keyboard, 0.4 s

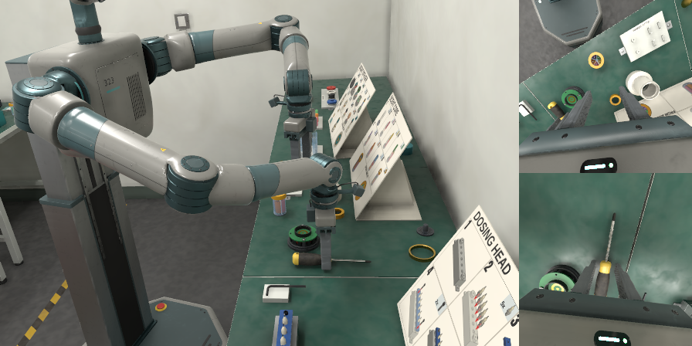R 110 763 1029, 0 100 0, -8 0 -100, 44. L 76 617 1285, 0 100 0, 45 0 89, 66. Base. Camera 780, -4 44 90, 100 9 0

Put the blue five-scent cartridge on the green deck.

R> a25 r48 s17 e7 L> a51 f38 w11
